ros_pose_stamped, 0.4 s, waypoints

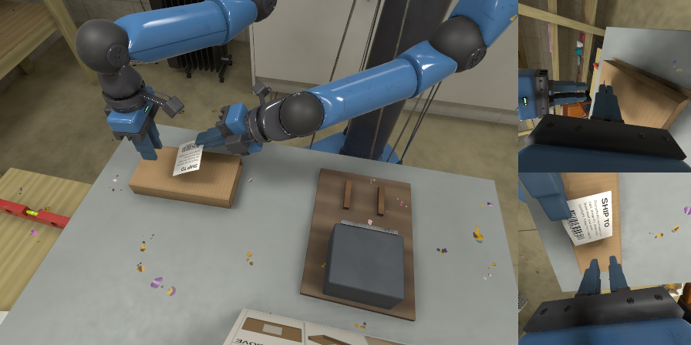R 616 -302 902, 2 2 -100, 91 41 3, 20. L 537 -232 892, 32 -82 -47, -18 43 -88, 0. Base. Camera 839 113 1385, -48 -33 -81, -53 85 -3
right_pose: {position: {x: 0.6159, y: -0.3018, z: 0.9023}, orientation: {x: 0.541, y: 0.841, z: 0.013, w: 0.005}}
right_gripper: {position: 0.0200}
left_pose: {position: {x: 0.5367, y: -0.2321, z: 0.8920}, orientation: {x: -0.163, y: 0.841, z: -0.508, w: 0.091}}
left_gripper: {position: 0.0000}
base: {forward: 0.0000, left: 0.0000, turn_left: 0.000}

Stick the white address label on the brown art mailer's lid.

right_pose: {position: {x: 0.6188, y: -0.3081, z: 0.8952}, orientation: {x: 0.560, y: 0.828, z: 0.001, w: -0.002}}
left_pose: {position: {x: 0.5445, y: -0.2531, z: 0.8785}, orientation: {x: -0.165, y: 0.851, z: -0.490, w: 0.094}}
left_gripper: {position: 0.0003}
base: {forward: -0.0002, left: 0.0000, turn_left: 0.001}
